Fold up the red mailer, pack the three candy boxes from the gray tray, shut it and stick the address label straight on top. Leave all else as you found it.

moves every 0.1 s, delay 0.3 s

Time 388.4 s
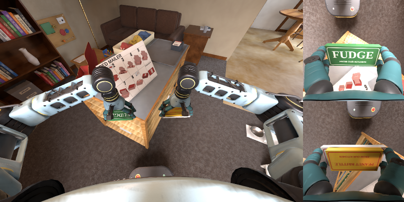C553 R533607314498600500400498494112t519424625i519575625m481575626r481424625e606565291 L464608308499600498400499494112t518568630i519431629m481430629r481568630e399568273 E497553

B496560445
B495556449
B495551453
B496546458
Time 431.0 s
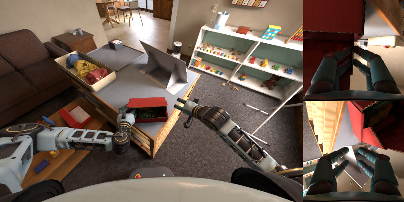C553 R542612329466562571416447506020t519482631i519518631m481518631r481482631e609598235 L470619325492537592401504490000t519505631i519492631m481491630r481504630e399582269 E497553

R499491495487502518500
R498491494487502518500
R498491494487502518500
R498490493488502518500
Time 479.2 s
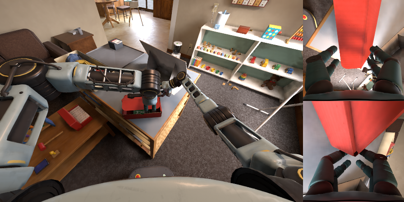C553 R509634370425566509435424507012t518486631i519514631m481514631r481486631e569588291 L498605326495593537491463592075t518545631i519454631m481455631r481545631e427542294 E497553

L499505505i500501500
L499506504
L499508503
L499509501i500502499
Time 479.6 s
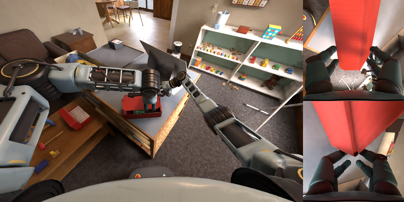C553 R509634370425566509435424507012t519486631i519514631m481514631r481486631e569588291 L498606329495593537491463592075t518545631i519454631m481454631r481545631e427542294 E497553

L499509501
L499509501i500503500m500502501
L499509502
L499509502
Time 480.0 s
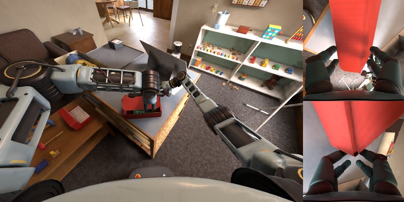C553 R509634370425565509435424507012t519486631i519514631m481514631r481486631e569588291 L498608330495593537491463592075t518545631i519454631m481454631r481545631e427544294 E497553

L499509502
L499508502
Rt499500500 L499507502
L499506502
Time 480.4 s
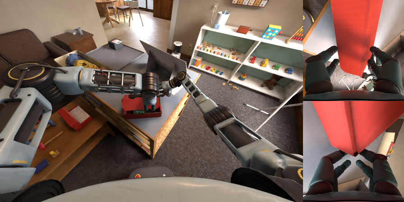C553 R509634370425565509435424507012t519486631i519514631m481514631r481486631e569588291 L498611331495593537491463593073t518545631i519456631m481455632r481545631e427545295 E497553

Li500501500
Li500501500m500502499
L500501499
Rt501500500
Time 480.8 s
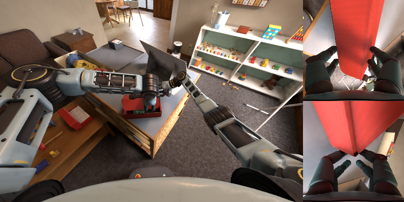C553 R509634370425566509435424507012t518486631i519514631m481514631r481486631e569588291 L497613332495593537491463592074t518545631i519455631m481455632r481545631e428546295 E497553

hold
Lm500501500
L500500498501500500500i500500501
L500498496502500500500
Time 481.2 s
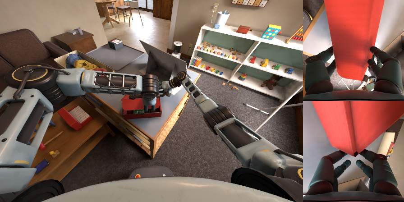C553 R509634370425566509435424507012t519486631i519514631m481514631r481486631e569588291 L497613332495593537491463592074t518545631i519455631m481456631r481545631e428546295 E497553

L500495492503500500500
L501492489504500500500i500500499m500500501
L501489486504500500500i500500499
L501488485m500499500
L501486486
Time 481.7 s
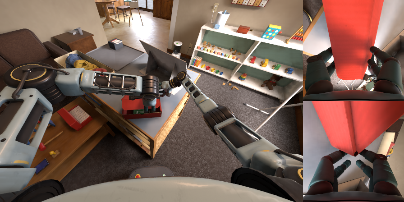C553 R509634370425565508435424507012t519486631i519514631m481514631r481486631e569588291 L498612330495592539491461592074t518545631i519455632m481456631r481545631e427546295 E497553

L501485490
L500484494
L499483499498500500500
Rt500501499 L499485504497500500500e500490499
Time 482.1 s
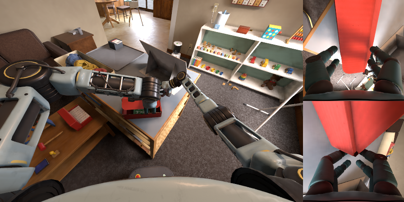C553 R509634370425565508435424507012t519486631i519514631m481514631r481486631e569588291 L498608326495591542491458590074t518545631i519455631m481455631r481545631e427544294 E497553

L499489510496500500500
L498494512496500500500
L498497513
L498499510498500500500
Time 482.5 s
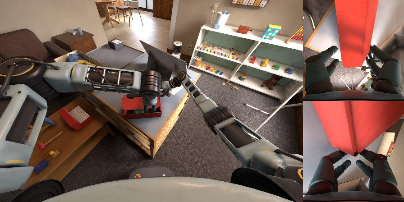C553 R509634370425565508435424507012t519486631i519514631m481514631r481486631e569588291 L498602326495592540491460591074t518545631i519455631m481455631r481545631e426541294 E497553

Rt500500501
L500500502
hold
L500500499
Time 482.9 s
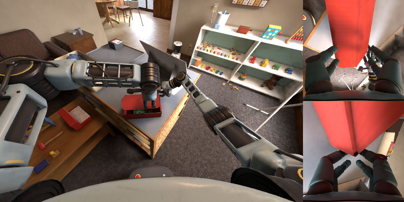C553 R509634370425565509435424507011t519486630i519514631m481514631r481486631e568588291 L498601330495593536491463593074t518545631i519455631m481455631r481545631e427541294 E497553

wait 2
L499503499
Rt500499500 L500505500
L500508501
L500509500
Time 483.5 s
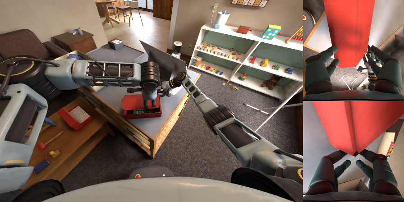C553 R509634370425566508435424507012t519486631i519514631m481514631r481486631e568588291 L498601331495593536491463593074t518545631i519455631m481455631r481545631e427541294 E497553

L500511499
L500511497
L500512495
L500511494
